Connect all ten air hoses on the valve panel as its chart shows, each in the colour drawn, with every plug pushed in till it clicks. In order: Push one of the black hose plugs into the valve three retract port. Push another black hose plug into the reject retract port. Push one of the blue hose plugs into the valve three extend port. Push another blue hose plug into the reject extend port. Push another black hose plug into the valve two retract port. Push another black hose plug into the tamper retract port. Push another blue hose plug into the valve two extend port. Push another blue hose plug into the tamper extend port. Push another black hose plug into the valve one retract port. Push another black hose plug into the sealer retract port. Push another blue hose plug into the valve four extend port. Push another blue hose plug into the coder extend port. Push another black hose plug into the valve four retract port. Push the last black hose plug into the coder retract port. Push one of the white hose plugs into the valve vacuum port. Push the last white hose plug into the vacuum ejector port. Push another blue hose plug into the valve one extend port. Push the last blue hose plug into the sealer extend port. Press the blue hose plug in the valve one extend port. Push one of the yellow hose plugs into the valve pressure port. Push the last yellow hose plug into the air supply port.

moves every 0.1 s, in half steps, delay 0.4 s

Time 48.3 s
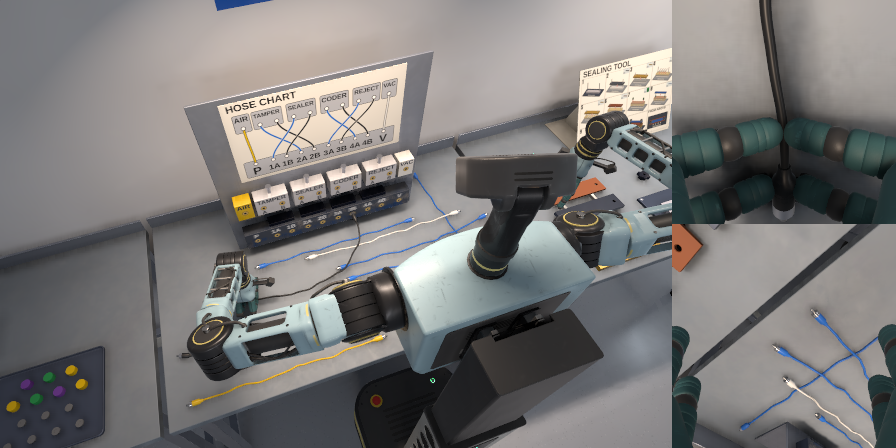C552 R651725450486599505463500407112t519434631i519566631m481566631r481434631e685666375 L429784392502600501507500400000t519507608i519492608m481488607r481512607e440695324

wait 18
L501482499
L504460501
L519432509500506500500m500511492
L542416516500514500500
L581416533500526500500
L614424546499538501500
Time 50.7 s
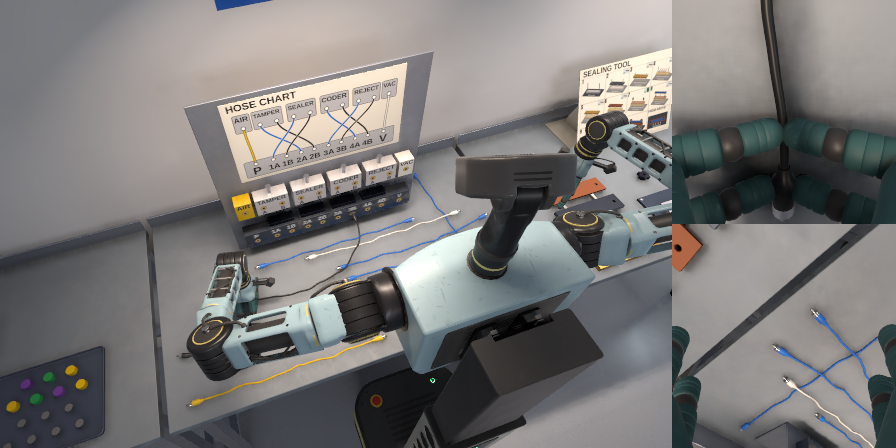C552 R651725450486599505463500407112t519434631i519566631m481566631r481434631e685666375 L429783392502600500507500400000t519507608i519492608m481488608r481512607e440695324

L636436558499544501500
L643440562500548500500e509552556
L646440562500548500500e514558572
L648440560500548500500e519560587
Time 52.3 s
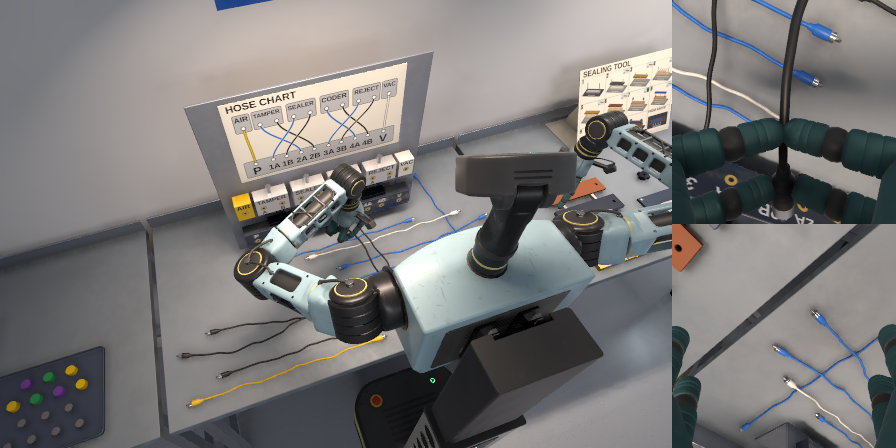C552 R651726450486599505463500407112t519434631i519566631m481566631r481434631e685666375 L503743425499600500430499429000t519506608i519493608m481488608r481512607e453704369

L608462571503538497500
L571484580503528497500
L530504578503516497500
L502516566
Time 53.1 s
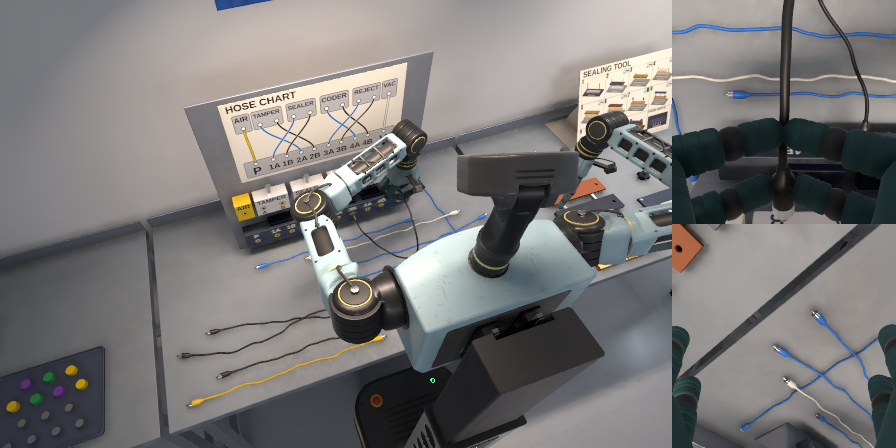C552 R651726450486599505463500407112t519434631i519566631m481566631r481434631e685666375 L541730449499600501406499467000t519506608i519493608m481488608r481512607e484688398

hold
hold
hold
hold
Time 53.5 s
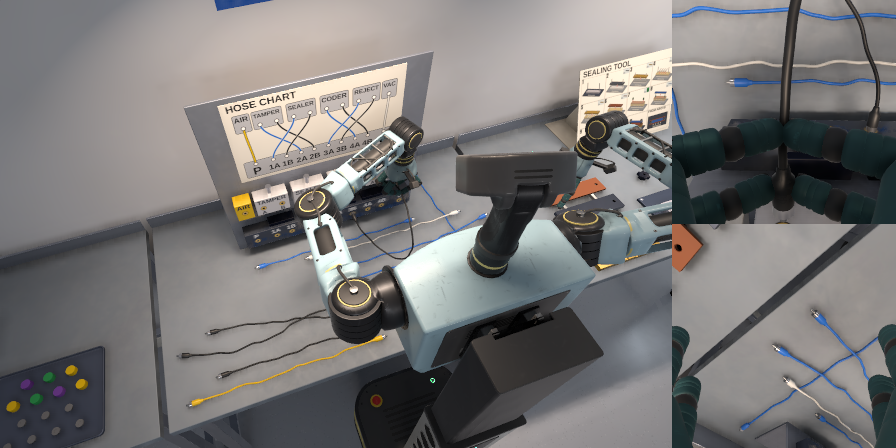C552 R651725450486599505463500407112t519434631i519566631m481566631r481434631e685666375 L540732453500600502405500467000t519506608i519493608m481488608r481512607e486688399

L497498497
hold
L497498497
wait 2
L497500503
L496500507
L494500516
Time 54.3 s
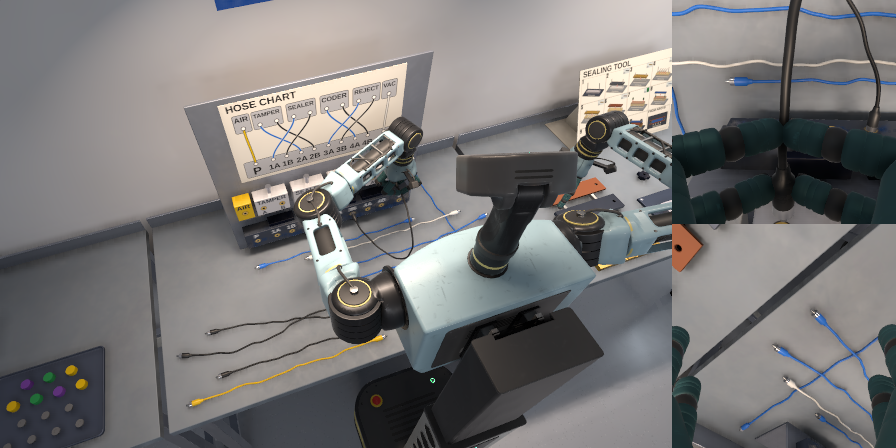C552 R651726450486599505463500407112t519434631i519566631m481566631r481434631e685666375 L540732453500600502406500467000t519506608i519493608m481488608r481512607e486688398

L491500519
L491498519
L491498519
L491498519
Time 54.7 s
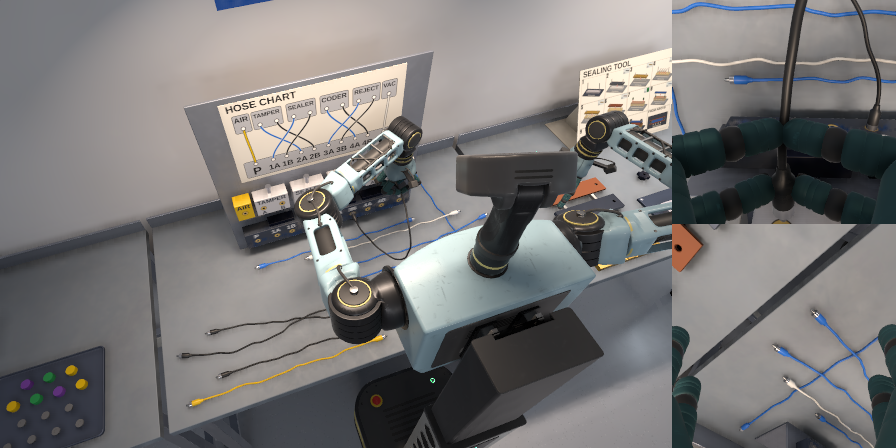C552 R651725450486599505463500407112t519434631i519566631m481566631r481434631e685666375 L540732454500600502406500467000t519506608i519493608m481488608r481512607e486688399

L490498520
L490498520
L490500520
hold
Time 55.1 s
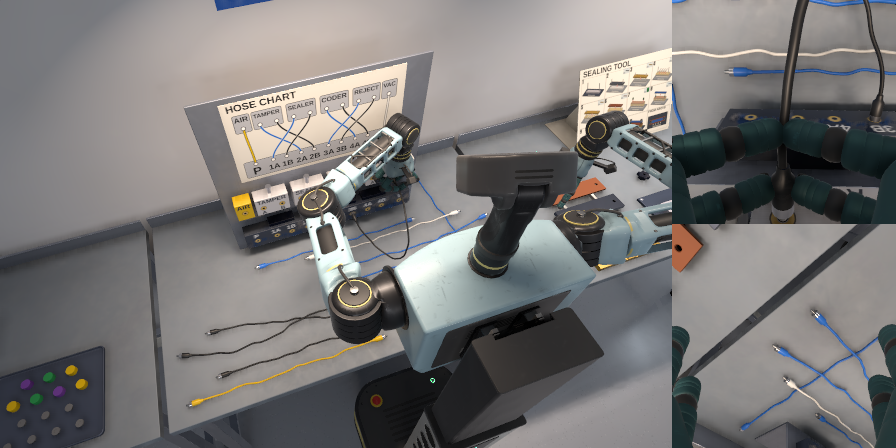C552 R651725450486599505463500407112t519434631i519566631m481566631r481434631e685666375 L539732457500600502405500467000t519506608i519493608m481488608r481511607e488687399

L489502515
L494500503
L496500496
L496500496
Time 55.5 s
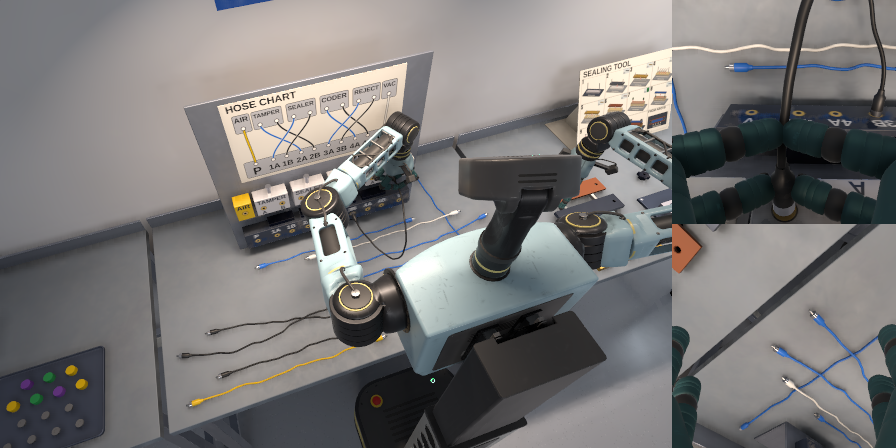C552 R651725449486599506463500407112t519434631i519566631m481566631r481434631e685666375 L538731459500600502405500467000t519506608i519493608m481488608r481511607e490687400

hold
hold
hold
L497500497t500493495
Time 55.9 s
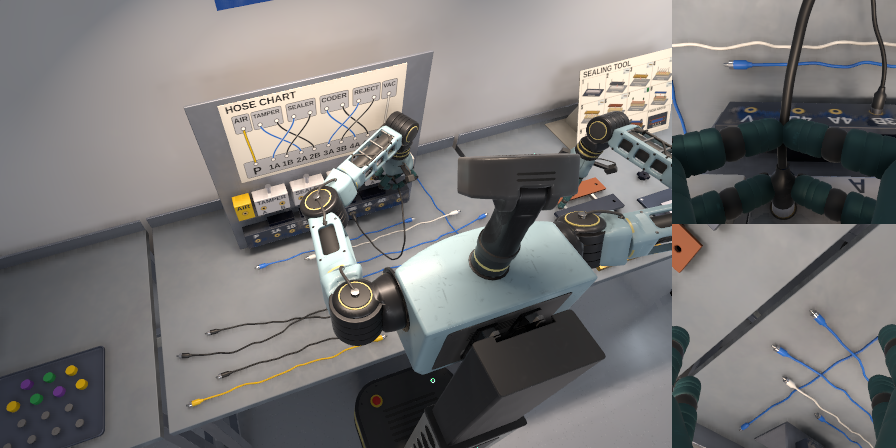C552 R651725450486599505463500407112t519434631i519566631m481566631r481434631e685666375 L538732459500600503406501467000t519506608i519493608m481488608r481511607e489687400

Lt500498497i500506494m500507494r500494495
Lt500507500i500496499m500499499r500502500
Lt500513501i500488501m500493501r500508502
Lt500513502i500486502m500492501r500509502
Li500487502r500508502
Li500494501m500497501r500504501
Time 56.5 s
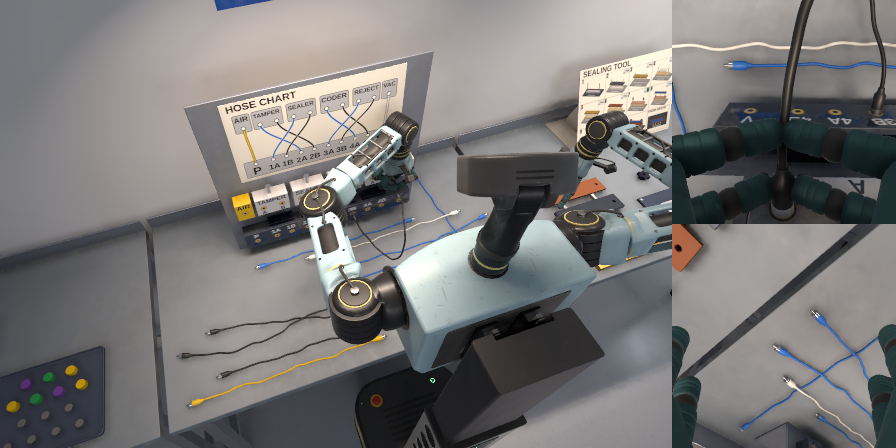C552 R651726450486599505463500407112t519434631i519566631m481566631r481434631e685666375 L538732459500600502405500467000t519507607i519493608m481487608r481512607e489687399

Li500499500r500501500
hold
hold
Lt500499500
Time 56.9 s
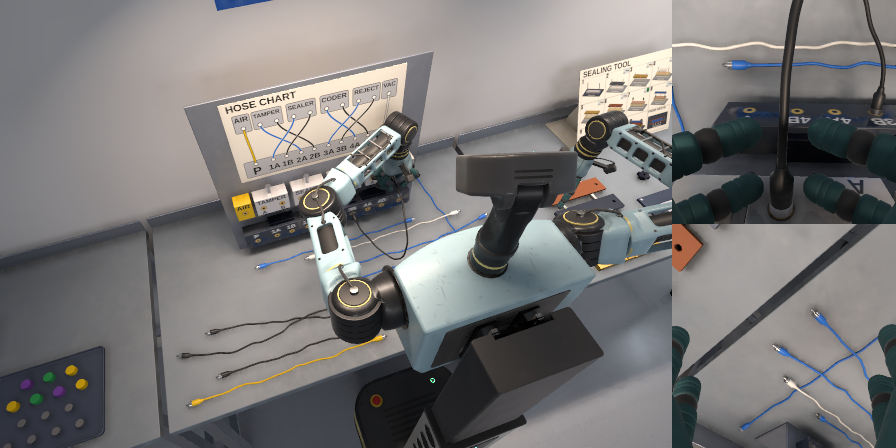C552 R651726450486599505463500407112t519434631i519566631m481566631r481434631e685666375 L538732459500600502406500467024t519520609i519480609m481480609r481520609e489687399

hold
hold
hold
L498480493t500509503i500492503m500492503r500508503
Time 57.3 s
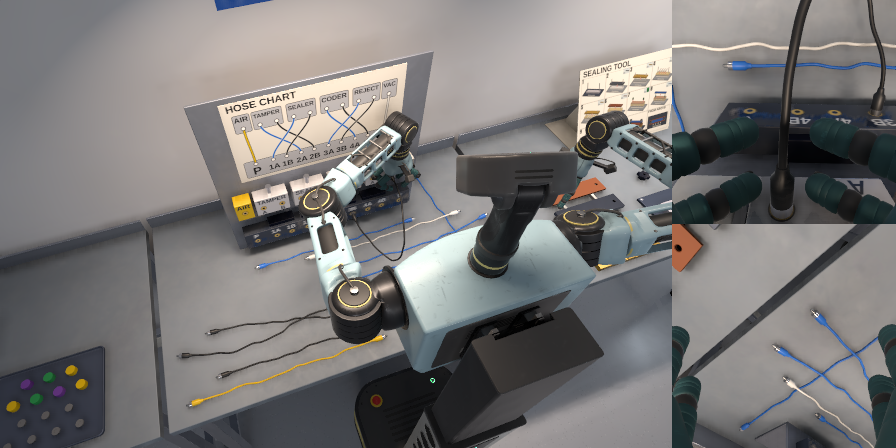C552 R651725450486599505463500407112t519434631i519566631m481566631r481434631e685666375 L538732459500600502406500467025t519521609i519479609m481479609r481520609e489687399

L499460486500496500500
L491442462500480500500t500507503i500493503r500507503
L481438437500460500500e453474490
L468446410500438500500e419460476
L459458390497422500500e409460466
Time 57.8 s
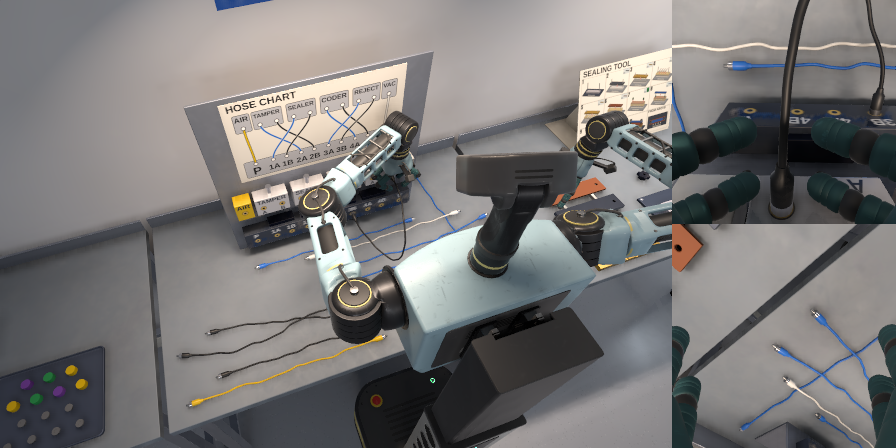C552 R651726450486599505463500407112t519434631i519566631m481566631r481434631e685666375 L538731459500600502406500467031t519524611i519476611m481476611r481524611e489687399

Re500504503 L451478381496412499500e403464458
L448498378494406497500e404474448
L447532385494406497500
L448564394494408497500
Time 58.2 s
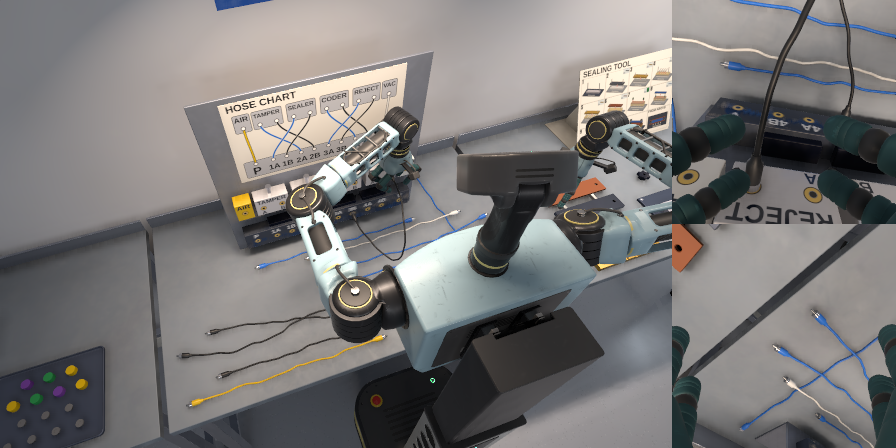C552 R651726450486599505463500407112t519434631i519566631m481566631r481434631e685666375 L535722450499600503415501447040t519528613i519472613m481472612r481528613e482683398

L448600408494414497500
L451628420496422496500
L451646432496428496500
L454650437497432497500
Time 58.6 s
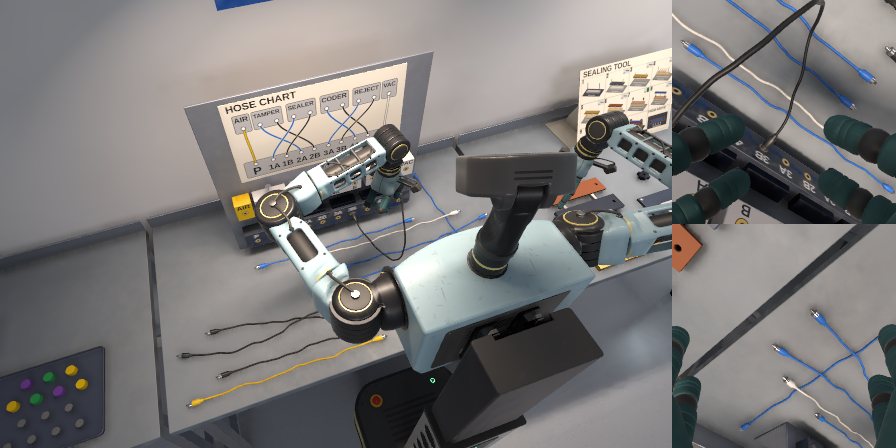C552 R651725450486599505463500407112t519434631i519566631m481566631r481434631e685666375 L528722431499600502451502413040t519528613i519472613m481472612r481528613e466679390

L457648440499434499500
L460640443499438499500
L466618451500450497500
L474588463501462499500
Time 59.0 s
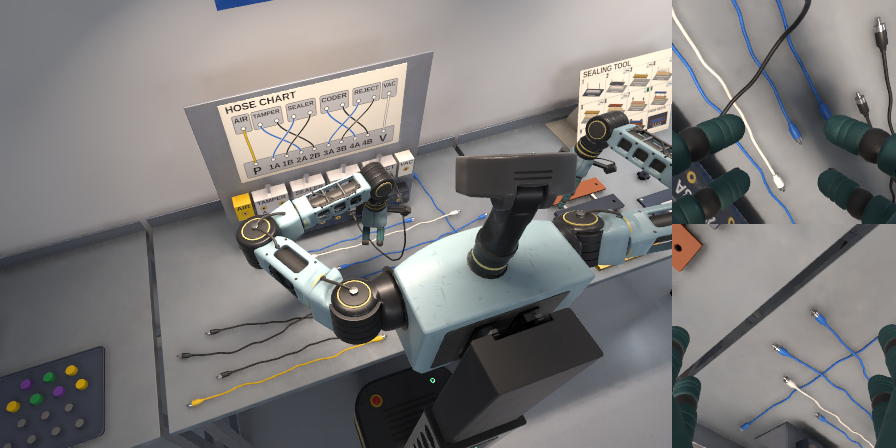C552 R651725450486599505463500407112t519434631i519566631m481566631r481434631e685666375 L521739420501600501488501401041t519528613i519472613m481472612r481528613e456688380

L483552477
hold
L495508493500496500500
hold
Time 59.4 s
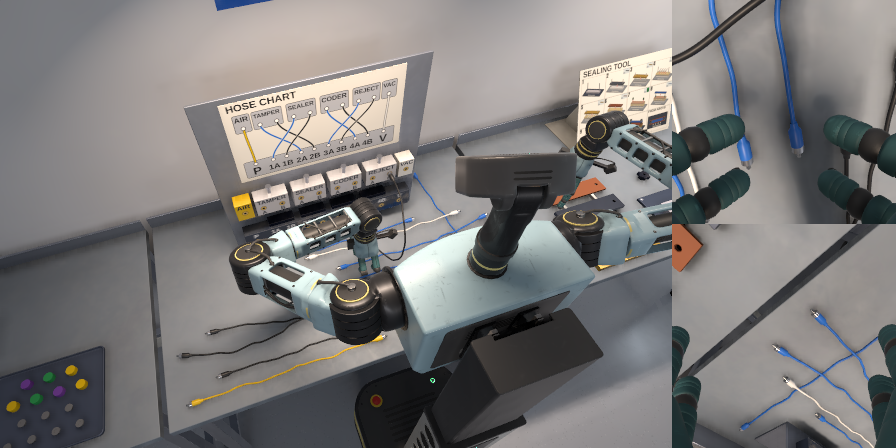C552 R651725450486599505463500407112t519434631i519566631m481566631r481434631e685666375 L514764411502600500525499403041t519528613i519472613m481472612r481528613e451698370

hold
hold
L496518499500496500500t500493496i500507496m500503497r500493496
L493538499500490500500
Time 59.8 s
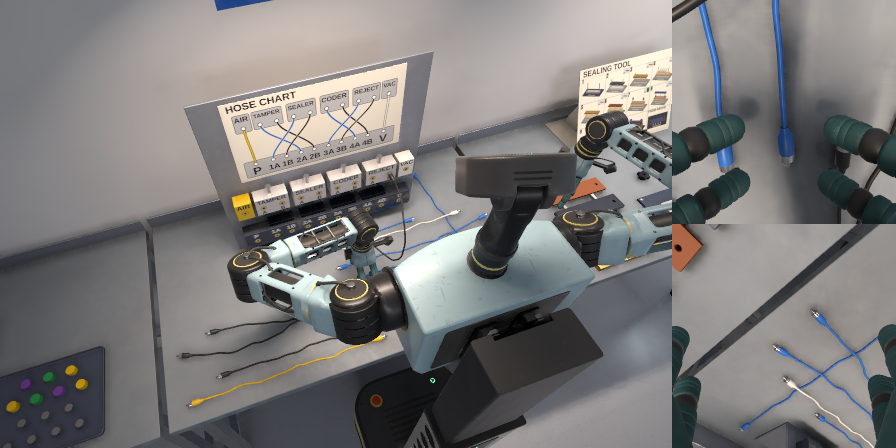C552 R651726450486599505463500407112t519434631i519566631m481566631r481434631e685666375 L513768409502600500532500405041t519528613i519472613m481472612r481528613e450700366

L491558498501486499500t500498498i500502498r500498498
L490566499503486500500t500498499i500503499m500504499r500497499
L490558505503494500500t500499500i500501500m500502500r500499500
L489544512501502501500t500496498i500505497m500504498r500495497
L489524525500510500500t500500499i500501499m500501499r500499499
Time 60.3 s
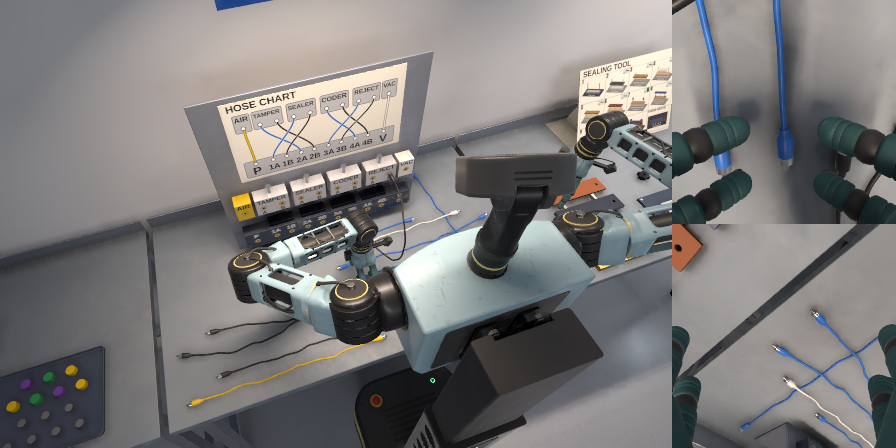C552 R651725450486599505463500407112t519434631i519566631m481566631r481434631e685666375 L512771409502600500534499406031t519523610i519476610m481474610r481524610e450701366

L487514529500514500500t500499500i500501500m500502500r500499500
L492514517501512499500t500500501
L497518500t500500501
L500516492501504499500
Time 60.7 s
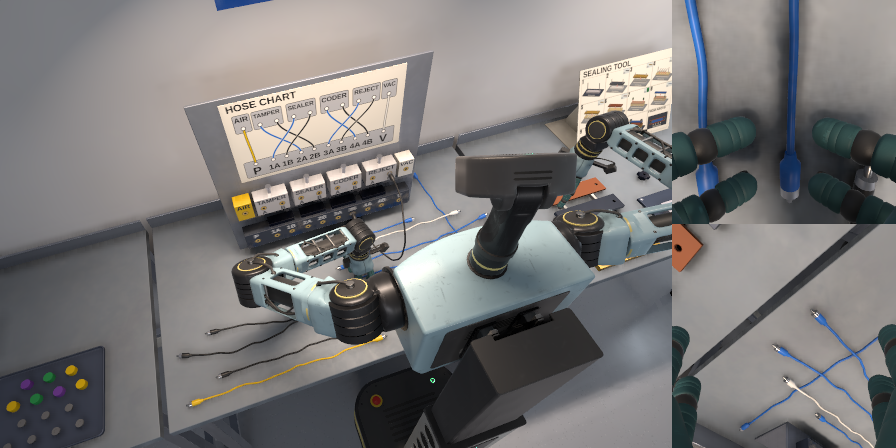C552 R651725450486599505463500407112t519434631i519566631m481566631r481434631e685666375 L511780410502600501538500408027t519521609i519478609m481477609r481522609e451705365

hold
Lr500501501
L500506494500500500500
hold
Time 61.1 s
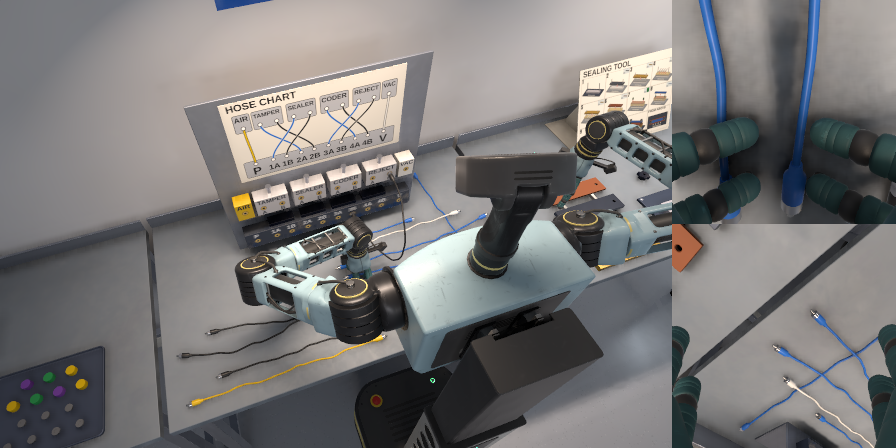C552 R651726450486599505463500407112t519434631i519566631m481566631r481434631e685666375 L510783414502600500532500405025t519521609i519479609m481479609r481521609e452706366

hold
Lr500502502
Lt500495500i500505500m500504501r500496501
hold
Lt500495500m500504501r500496501
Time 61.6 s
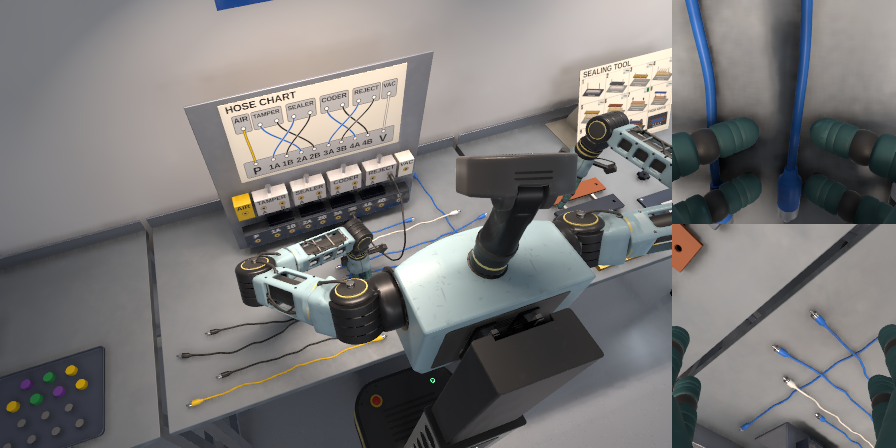C552 R651726450486599505463500407112t519434631i519566631m481566631r481434631e685666375 L510783413502600501531500405025t519521609i519479609m481479608r481520608e452706366

L499504499t500495500i500505500m500504501r500496501
Lm500504501r500496501
Lt500496500i500504500m500504501r500496501
Lt500496500i500504500m500499501r500501501
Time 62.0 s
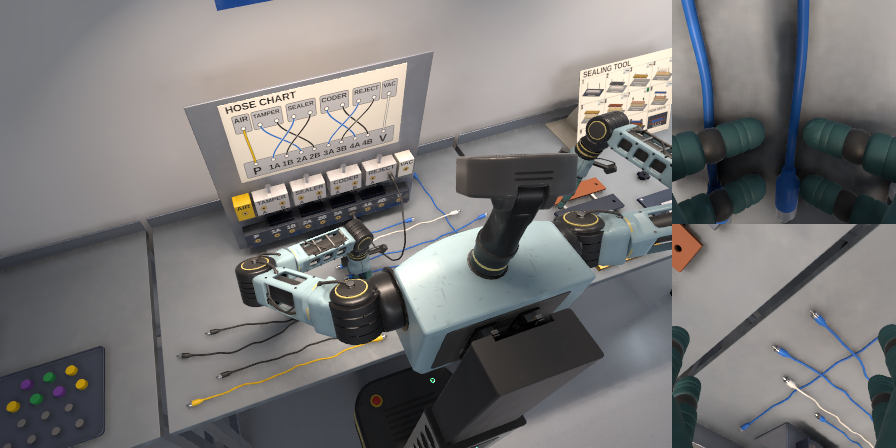C552 R651726450486599505463500407112t519434631i519566631m481566631r481434631e685666375 L510783413502600501531500405018t519517609i519482609m481482608r481517608e452706366

Lt500496501i500504501
Lt500496501i500504501
Lt500495500i500504500
Lt500495500i500505500
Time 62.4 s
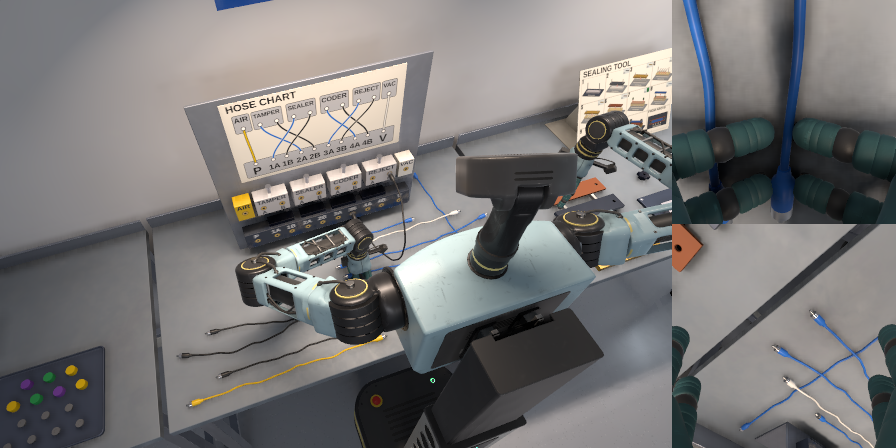C552 R651726450486599505463500407112t519434631i519566631m481566631r481434631e685666375 L510783413502600501531500405008t519511609i519488608m481486608r481513608e452706366

Lt500499500i500503500
Lt500497497i500505496m500505498r500495498
Lt500494494i500510492m500510494r500490494
Lt500491492i500514489m500513491r500487491
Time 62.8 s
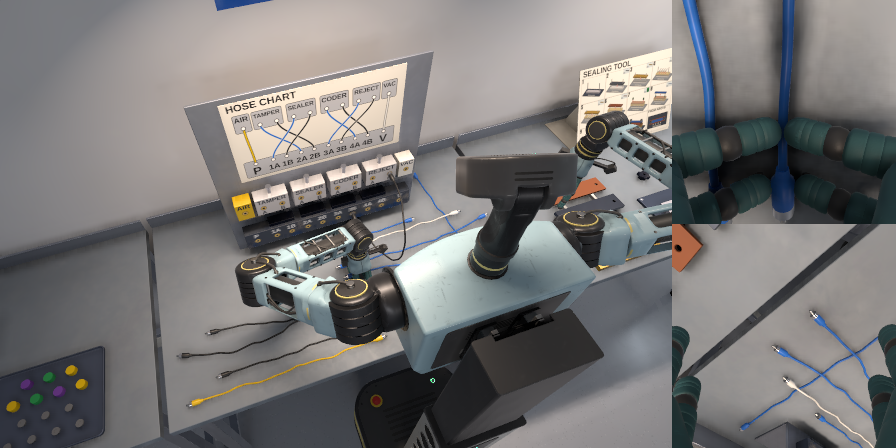C552 R651725450486599505463500407112t519434631i519566631m481566631r481434631e685666375 L510783413502600501531500405000t519507609i519491609m481485608r481514608e452706366

Lt500491493i500513490
hold
hold
hold
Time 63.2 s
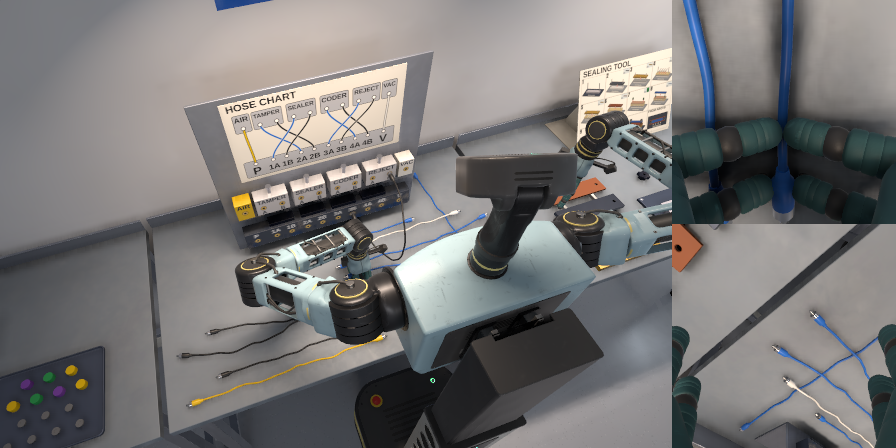C552 R651726450486599505463500407112t519434631i519566631m481566631r481434631e685666375 L510784413502600501531500405000t519507609i519491609m481487608r481512608e452706366

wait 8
Lm500511493
hold
hold
hold
L497484497
L497464497500502500500
L491440498504514501500
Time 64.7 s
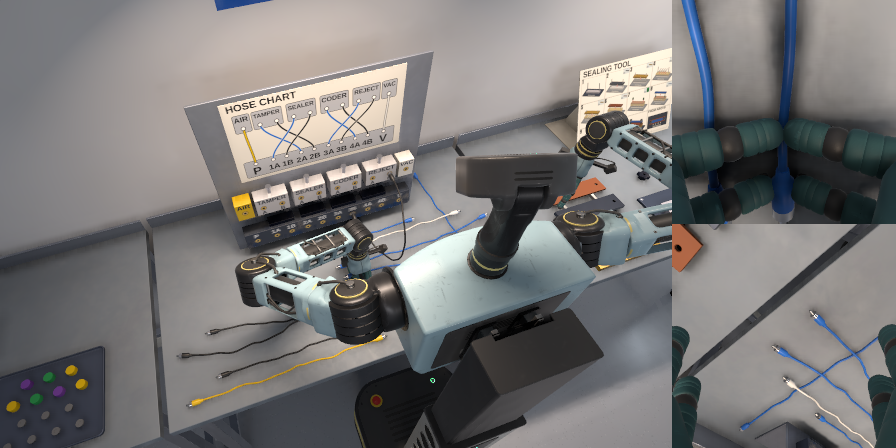C552 R651725450486599505463500407112t519434631i519566631m481566631r481434631e685666375 L510784413502600501531500405000t519507608i519492608m481488607r481511607e452706366

L484428497509530502500
L473438497514550505500m500511492e471456482
L464456498517566505500
L459472498521578503500
L456480498523584502500
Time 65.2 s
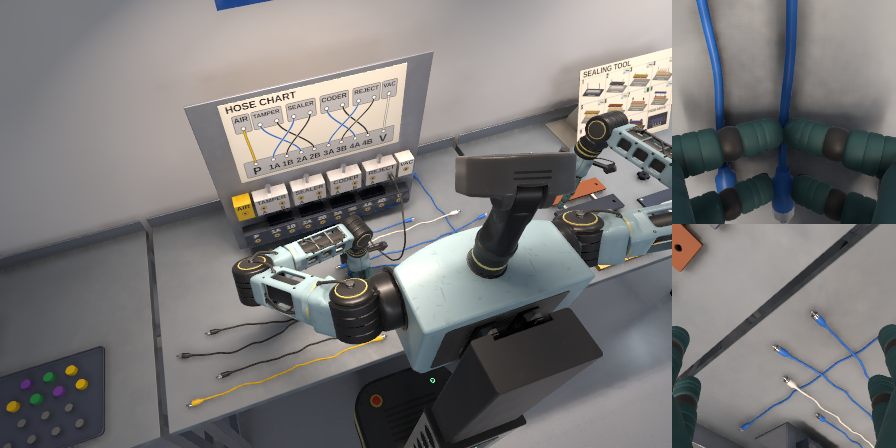C552 R651726450486599505463500407112t519434631i519566631m481566631r481434631e685666375 L509778413502600502528501404000t519507608i519492608m481488608r481511607e451704366

L456482498523586499500
L455482497522586496500
L455484500522586493500
L453484498522586490500
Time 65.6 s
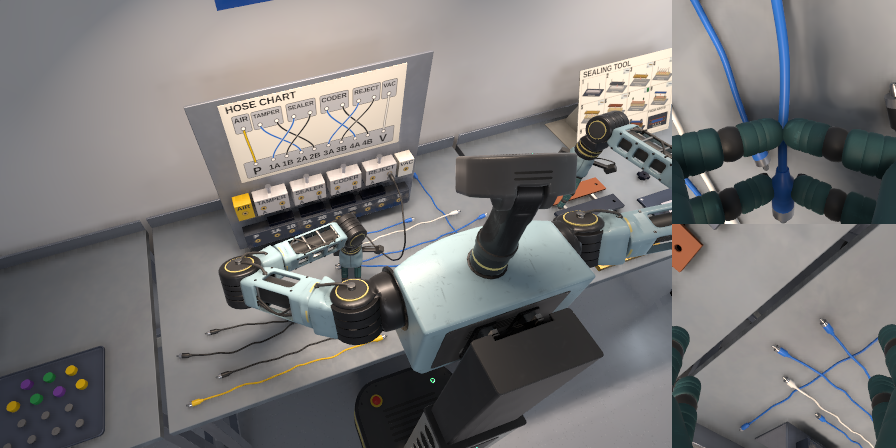C552 R651726450486599505463500407112t519434631i519566631m481566631r481434631e685666375 L504771413502599511492511401000t519507608i519492608m481488608r481511607e446698361

L453484501521586486500
L455484505519586485500
L460486518516584482500
L472488537516580482500
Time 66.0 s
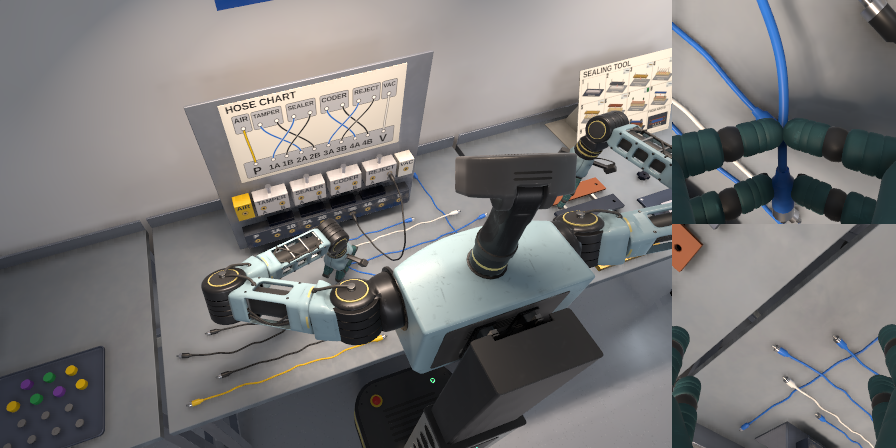C552 R651725450486599505463500407112t519434631i519566631m481566631r481434631e685666375 L498768413512597520449523417000t519507608i519492608m481488608r481511607e441693350

L496494567512562484500e511504556
L523502594508542488500
L545506611504522496500
L558508609
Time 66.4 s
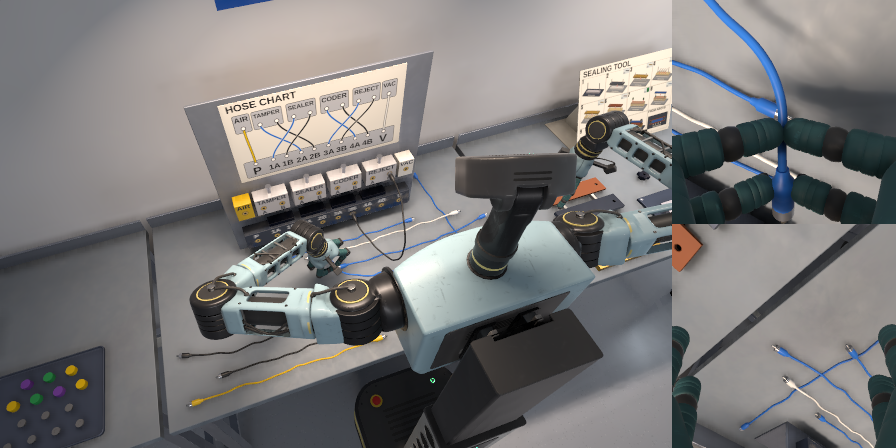C552 R651725450486599505463500407112t519434631i519566631m481566631r481434631e685666375 L491766415530593520420536451000t519507608i519492608m481488608r481511607e438689341

L558506588
L550502561
L533500535
hold
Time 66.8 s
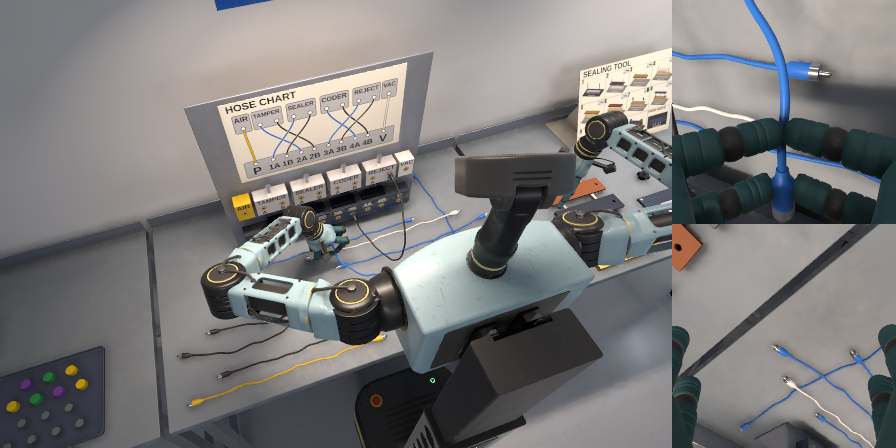C552 R651725450486599505463500407112t519434631i519566631m481566631r481434631e685666375 L493766427540591515414542472000t519507608i519492608m481488608r481511607e441691353

hold
hold
hold
hold
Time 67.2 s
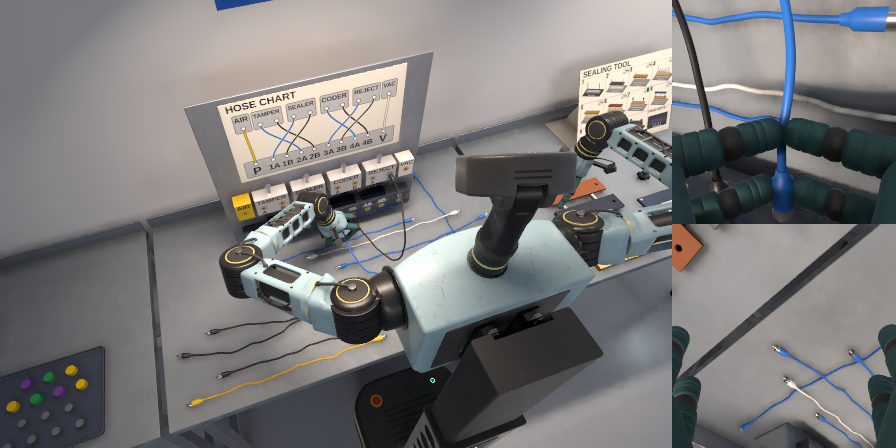C552 R651726450486599505463500407112t519434631i519566631m481566631r481434631e685666375 L502767439539591515413542473000t519507608i519492608m481488608r481511607e447694365

hold
hold
L497498503
L496498510
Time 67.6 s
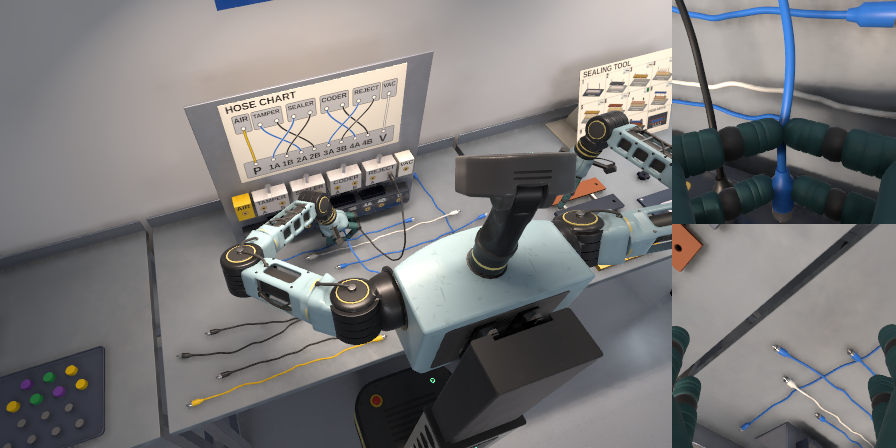C552 R651725450486599505463500407112t519434631i519566631m481566631r481434631e685666375 L502767440539591515413542473000t519507608i519492608m481488608r481511607e447694366

L494498516
L494498519
L491498519
L491498519
L491498519
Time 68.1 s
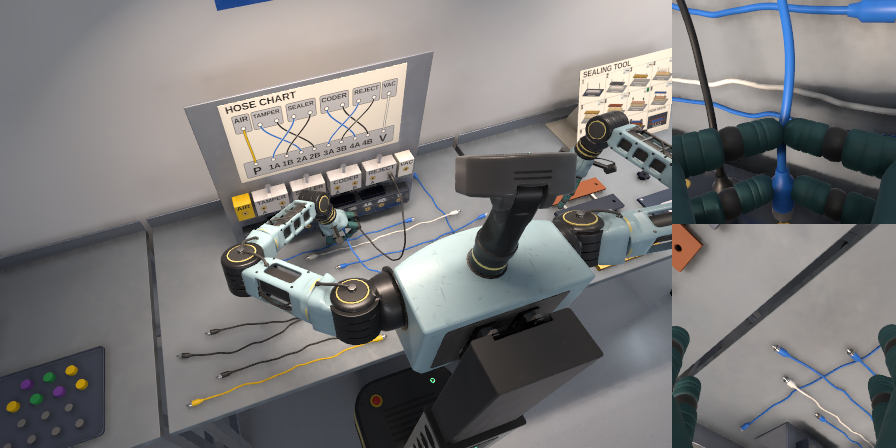C552 R651725450486599505463500407112t519434631i519566631m481566631r481434631e685666375 L502767441539591515413542473000t519507608i519492608m481488608r481511607e447694366

L491498519
L490498520
L491498522
hold
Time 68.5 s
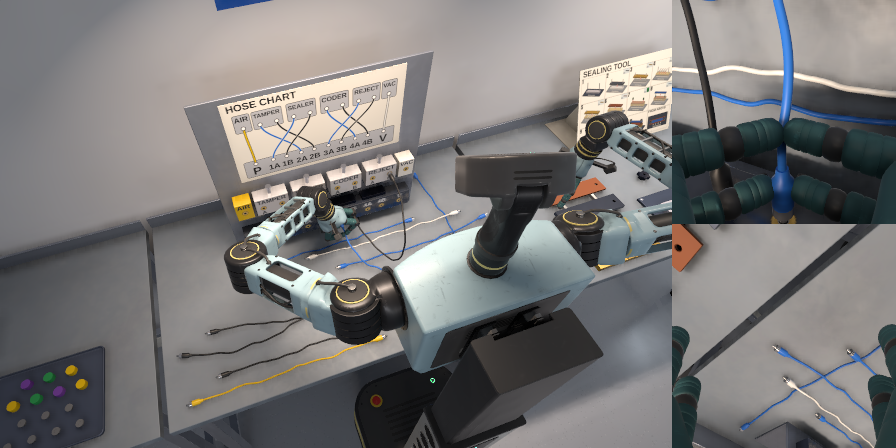C552 R651726450486599505463500407112t519434631i519566631m481566631r481434631e685666375 L501767444539591515413542473000t519507608i519492608m481488608r481511607e449694368

L492498515501500499500
L496500504
L498498496
L500500494
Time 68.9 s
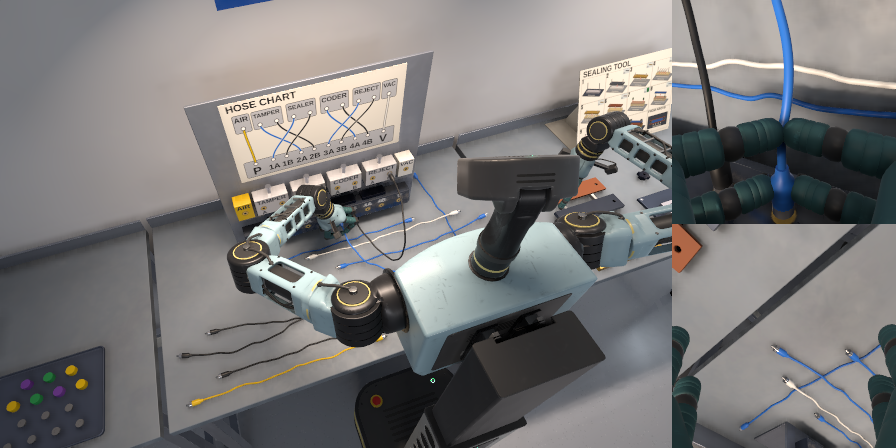C552 R651725449486599506463500407112t519434631i519566631m481566631r481434631e685666375 L500766445539591515413542474000t519507608i519492608m481488608r481511607e450695370

hold
hold
hold
Lt500492494i500512491r500490493
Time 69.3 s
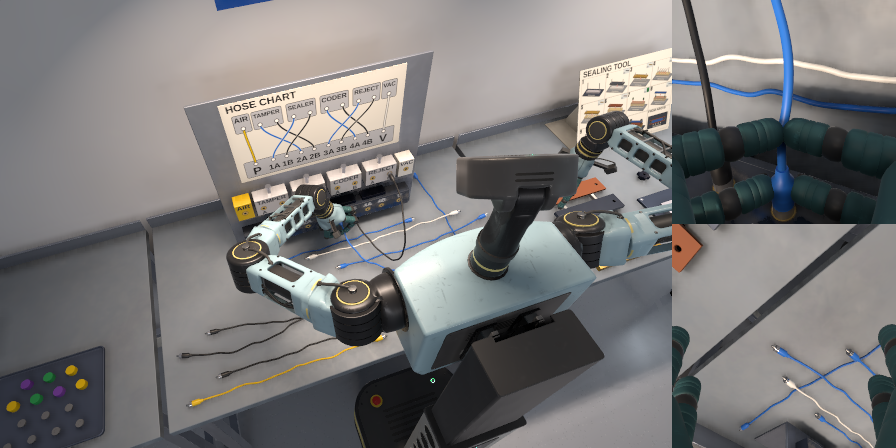C552 R651725450486599505463500407112t519434631i519566631m481566631r481434631e685666375 L500766446539590516413542474000t519507608i519492608m481488608r481511607e450695370

Lt500497496i500507494m500507495r500494495
Lt500506499i500496499m500499499r500502500
Lt500512501i500489501m500493501r500508502
Lt500513502i500487502m500493502r500509502
Li500489502m500493502r500508502
